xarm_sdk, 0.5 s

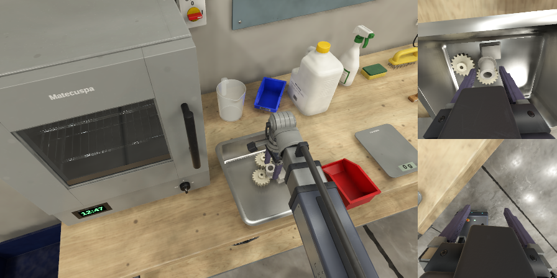R 709 -223 61, 0 0 -100, -8 -100 0, 80. L 439 448 61, 0 0 -100, -70 -71 0, 55. Camera -77 363 856, 53 34 -78, 48 -88 -6
right.set_servo_cartesian([709.3, -223.1, 60.8, 179.9, -0.2, -4.5])
right.set_gripper_position(850)
left.set_servo_cartesian([439.2, 447.6, 60.7, 180.0, -0.2, -44.4])
left.set_gripper_position(584)

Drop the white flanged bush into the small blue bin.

right.set_servo_cartesian([708.8, -222.8, 59.1, 179.9, -0.2, -4.6])
left.set_servo_cartesian([439.6, 447.0, 58.9, 180.0, -0.2, -44.4])
left.set_gripper_position(159)
